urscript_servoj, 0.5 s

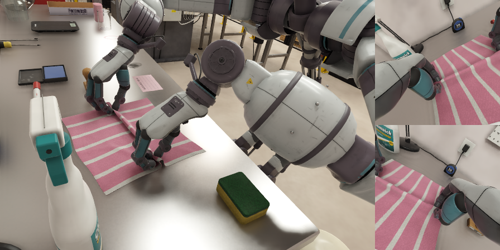R joints 119 40 -89 111 -125 68 -111, 761 -27 18, -1 10 -99, 98 17 1, 4, tips 23 51 148, 30 73 152, 6 78 151. L joints 87 53 -51 122 44 -89 66, 718 206 18, 3 -10 -99, -99 -17 -2, 4, tips 23 -51 148, 30 -73 152, 6 -79 152. Torso joints 362. Camera 880 581 404, -43 -69 -58, -88 46 11
servoj([2.0737, 0.7066, -1.5606, 1.9375, -2.1826, 1.1832, -1.9366]) # right
rq_move(246) # right
set_thumb([0.023, 0.051, 0.148]) # right
set_index([0.030, 0.073, 0.152]) # right
set_middle([0.006, 0.078, 0.151]) # right
servoj([1.5137, 0.9203, -0.8866, 2.1286, 0.7629, -1.5475, 1.1573]) # left
rq_move(246) # left
set_thumb([0.023, -0.051, 0.148]) # left
set_index([0.030, -0.073, 0.152]) # left
set_middle([0.006, -0.079, 0.152]) # left
set_torso([0.362])

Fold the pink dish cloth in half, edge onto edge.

servoj([2.0725, 0.7156, -1.5593, 1.9549, -2.1792, 1.1906, -1.9294]) # right
rq_move(255) # right
set_thumb([0.023, 0.058, 0.147]) # right
set_index([0.030, 0.067, 0.150]) # right
set_middle([0.006, 0.072, 0.152]) # right
servoj([1.5077, 0.9252, -0.8837, 2.1440, 0.7678, -1.5549, 1.1675]) # left
rq_move(255) # left
set_thumb([0.023, -0.058, 0.147]) # left
set_index([0.030, -0.067, 0.151]) # left
set_middle([0.006, -0.073, 0.152]) # left
